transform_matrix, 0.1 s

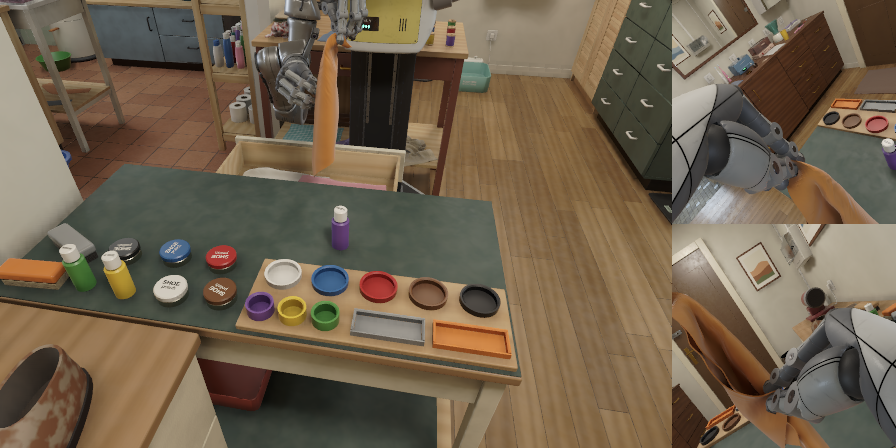R 593 -120 993, 63 73 -28, 78 -58 24, 0, tips 17 42 136, 27 54 136, 6 54 137, -11 52 131. L 637 -55 1137, 23 14 -96, -58 -77 -25, 0, tips 19 -52 133, 28 -57 137, 6 -44 131, -11 -51 131. Base. Camera 1506 62 1376, -77 -11 -63, -15 99 0
right matrix: -0.019 0.780 0.625 0.593 0.369 -0.576 0.730 -0.120 0.929 0.244 -0.277 0.993; gripper: 0.000; thumb: 0.017 0.042 0.136; index: 0.027 0.054 0.136; middle: 0.006 0.054 0.137; ring: -0.011 0.052 0.131
left matrix: 0.779 -0.583 0.231 0.637 -0.619 -0.773 0.137 -0.055 0.099 -0.250 -0.963 1.137; gripper: 0.000; thumb: 0.019 -0.052 0.133; index: 0.028 -0.057 0.137; middle: 0.006 -0.044 0.131; ring: -0.011 -0.051 0.131
base: 0.000 0.000 0.000

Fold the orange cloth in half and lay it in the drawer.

right matrix: 0.025 0.809 0.587 0.587 0.440 -0.536 0.720 -0.128 0.897 0.240 -0.370 1.003; thumb: 0.019 0.059 0.131; index: 0.023 0.044 0.132; middle: 0.006 0.048 0.134
left matrix: 0.723 -0.632 0.278 0.637 -0.673 -0.735 0.082 -0.045 0.153 -0.246 -0.957 1.130; thumb: 0.022 -0.078 0.119; index: 0.020 -0.035 0.127; middle: 0.006 -0.042 0.130; ring: -0.011 -0.052 0.132
